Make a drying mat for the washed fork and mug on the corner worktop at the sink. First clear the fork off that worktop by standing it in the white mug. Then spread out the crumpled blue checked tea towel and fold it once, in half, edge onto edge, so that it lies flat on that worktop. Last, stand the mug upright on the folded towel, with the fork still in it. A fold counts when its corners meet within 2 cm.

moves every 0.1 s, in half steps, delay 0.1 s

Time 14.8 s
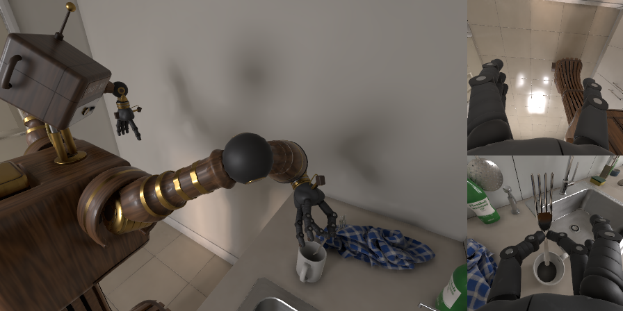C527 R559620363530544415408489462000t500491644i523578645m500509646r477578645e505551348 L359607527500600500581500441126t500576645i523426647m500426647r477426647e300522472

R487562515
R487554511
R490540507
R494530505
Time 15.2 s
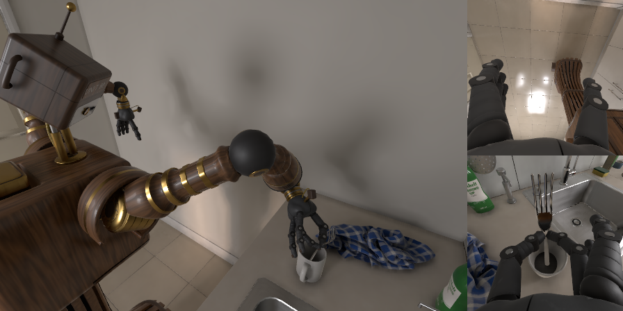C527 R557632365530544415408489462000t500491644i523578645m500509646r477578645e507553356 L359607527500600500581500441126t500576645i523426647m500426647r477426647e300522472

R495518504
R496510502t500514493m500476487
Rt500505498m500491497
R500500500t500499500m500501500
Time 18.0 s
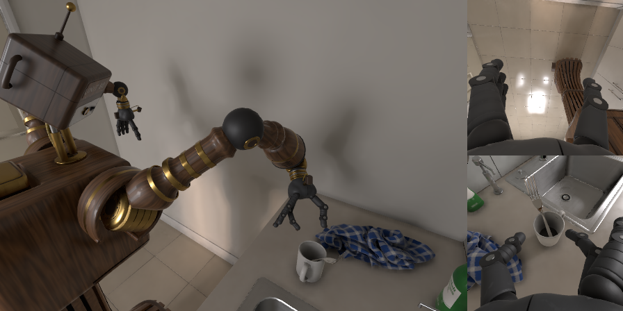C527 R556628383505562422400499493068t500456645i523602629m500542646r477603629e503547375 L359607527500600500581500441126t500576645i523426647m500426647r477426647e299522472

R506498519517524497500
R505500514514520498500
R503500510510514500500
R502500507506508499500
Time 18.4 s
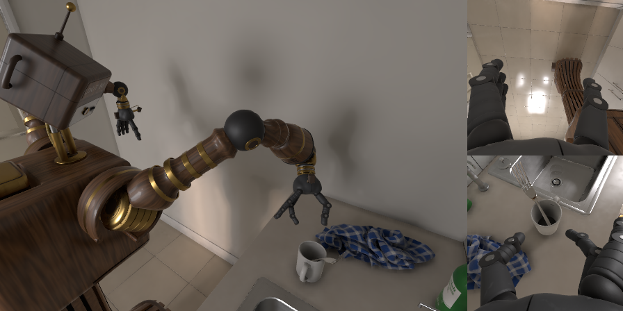C527 R556628387494570429400500508069t500456645i523602629m500542646r477603629e504548377 L359607527500600500581500441126t500576645i523426647m500426647r477426647e299522472

R500500503503504500500
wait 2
Rt500499500m500501500
Rt500495501i500496503m500505501r500496503
Rt500485503i500487510m500515503r500488509
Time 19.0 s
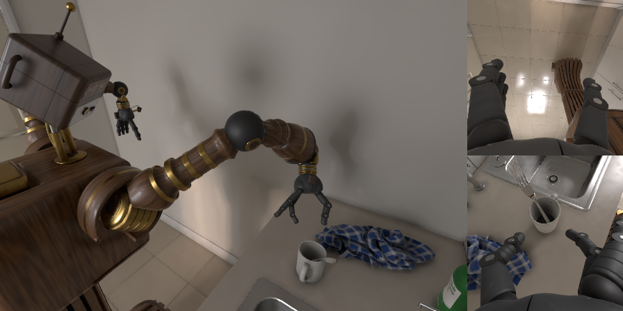C527 R557628387493571430401500510069t500456645i523602629m500543646r477602629e504548377 L359607527500600500581500441126t500576645i523426647m500426647r477426647e300522472

R500498500t500476502i500478515m500520502r500479514
Rt500473499i500476514m500526499r500477513
Rt500480498i500482510r500482510
Rt500489498
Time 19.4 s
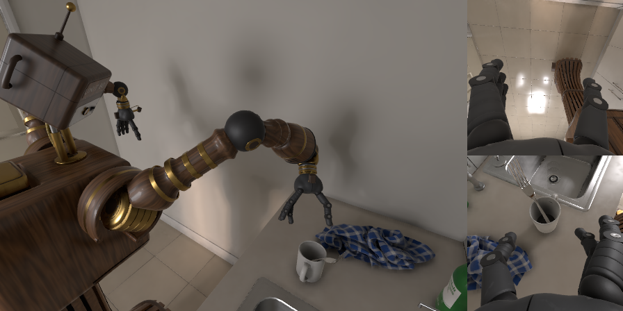C527 R557628387493571430401500510117t500432647i523581644m500567648r477581643e504548377 L359607527500600500581500441126t500576645i523426647m500426647r477426647e300522472

Rt500495499
hold
R500502497t500503500i500495500m500497500r500495500
R499508492t500512500i500487500m500489500r500487500
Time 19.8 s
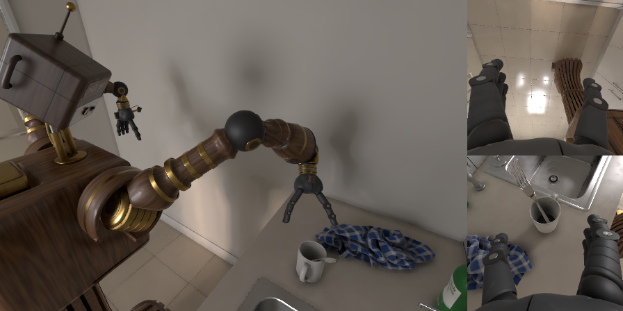C527 R557628387493571430401500510126t500425645i523574647m500573647r477575647e504548377 L359607527500600500581500441126t500576645i523426647m500426647r477426647e300522472

R497516483m500489500
R496530468t500509499i500491499m500491499r500491499
R496542455t500499500i500501500m500501500r500501500
R495548449t500509502i500496501m500496501r500496501
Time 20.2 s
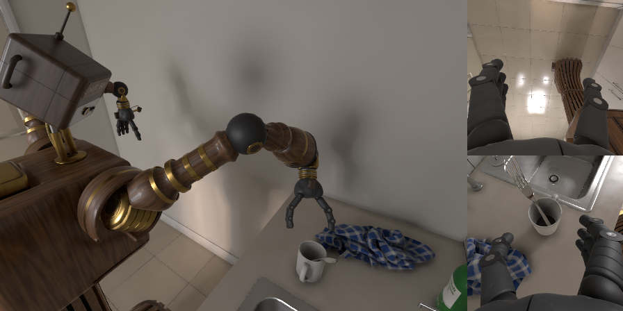C527 R556634382493571430401500510107t500437646i523561647m500561647r477561647e506551370 L359607527500600500581500441126t500576645i523426647m500426647r477426647e300522472

R495550449t500500499i500499500m500499500r500499500
R496544455t500502498
R496536465t500501500
R495524476t500514501i500493501m500493501r500493501
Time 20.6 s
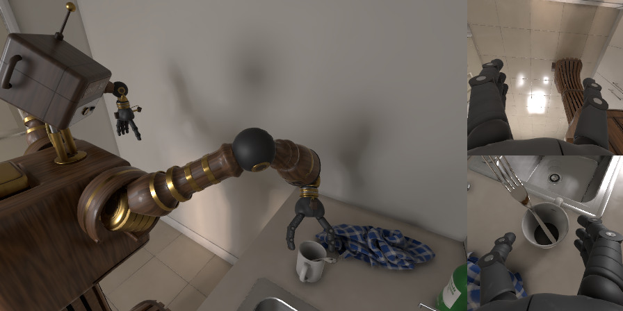C527 R555644371493571430401500510104t500438645i523560647m500560647r477560647e509556361 L359607527500600500581500441126t500576645i523426647m500426647r477426647e300522472

R498514486t500503501i500499500m500499500r500499500
Rt500510501i500495501m500495501r500495501
R500500497t500494498i500504499m500503499r500503499
Rt500498498i500499499m500499499r500499499
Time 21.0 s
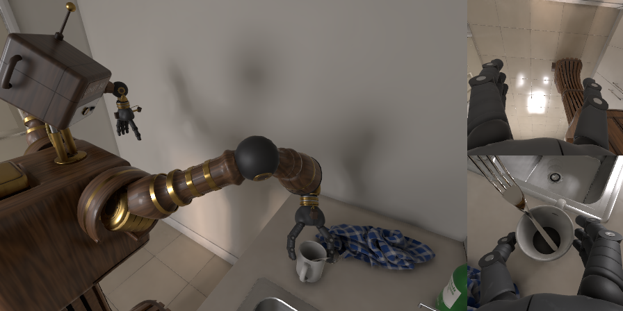C527 R555647369493571430401500510093t500446647i523556648m500556648r477556648e510557359 L359607527500600500581500441126t500576645i523426647m500426647r477426647e300522472

Rt500499498i500498499m500498499r500498499
Rt500503499
Rt500504500i500496500m500496500r500496500
Rt500504500i500495500m500495500r500495500
Ri500495500m500495500r500495500
Ri500495500m500495500r500495500
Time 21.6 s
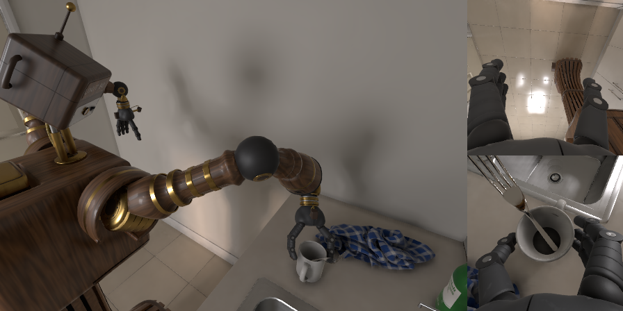C527 R555647368493571430401500510088t500446645i523552647m500552647r477552647e510557358 L359607527500600500581500441126t500576645i523426647m500426647r477426647e300522472

Rt500502500i500495500m500495500r500495500
Rt500502500i500495500m500495500r500495500
Rt500503500i500495500m500495500r500495500
Rt500504500i500495500m500495500r500495500
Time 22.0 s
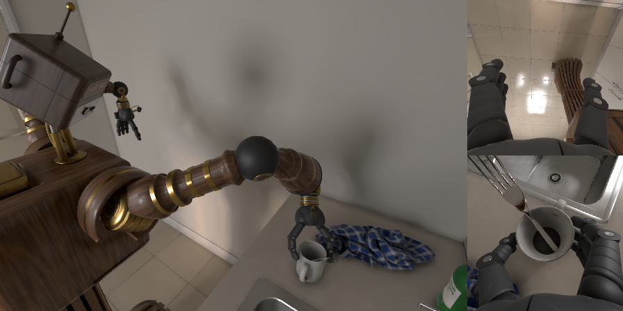C527 R555647368493571430401500510081t500448645i523546647m500547647r477546647e510557358 L359607527500600500581500441126t500576645i523426647m500426647r477426647e300522472

Rt500504500i500495500m500499500r500495500
Rt500504500i500495500m500501500r500495500
Rt500504500i500495500m500501500r500495500
Rt500504500i500499500r500499500
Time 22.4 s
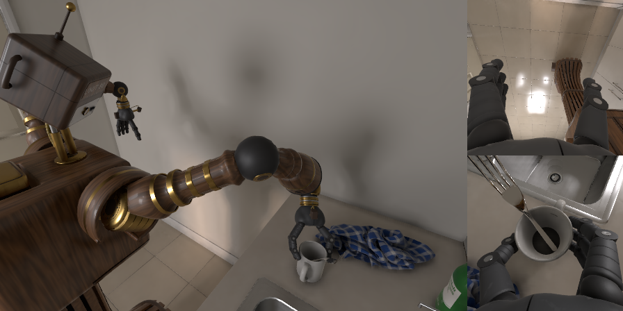C527 R555647368493571430401500510075t500453645i523541647m500545647r477542647e510557358 L359607527500600500581500441126t500576645i523426647m500426647r477426647e300522472

Rt500509500i500495500m500494500r500495500
Rt500520498i500490499m500489499r500490499
Rt500529495i500485498m500484499r500484498
Ri500485498m500486499
Rt500529495i500483498m500484499r500482498
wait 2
R504494498
